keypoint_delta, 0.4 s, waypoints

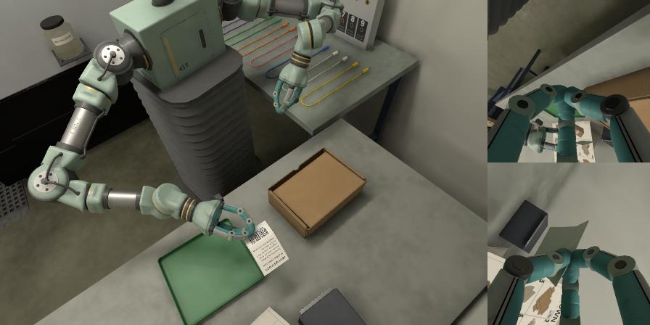R -66 708 299, 93 20 -32, 19 -98 -7, 0, tips 0 -5 145, 5 6 144, -5 5 145. L 47 694 715, -38 84 -38, 83 49 25, 0, tips 0 2 145, 5 -6 147, -5 -6 146. Base. Camera 869, -9 80 59, 99 12 0

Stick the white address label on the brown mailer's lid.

R523494524491545508508463500t500529477i469479467m533479464 L526495464546525514459476489t500471475i461525456m536524461 B500500500
